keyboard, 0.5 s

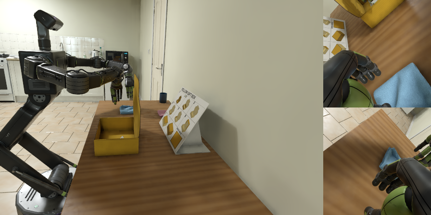R -284 348 1216, 6 100 0, -31 2 95, 39, tips 15 20 124, 21 74 126, 4 74 126, -12 74 122, -28 76 110. L -242 374 1503, 6 100 2, -25 0 97, 52, tips 15 -13 124, 21 -80 126, 4 -81 126, -12 -80 121, -28 -83 109. Base. Camera 511, 2 29 96, 100 -5 0

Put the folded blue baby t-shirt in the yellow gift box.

R> d6 f31 w114 i1 j1 L> d67 f40 s25 i1 q3 l4
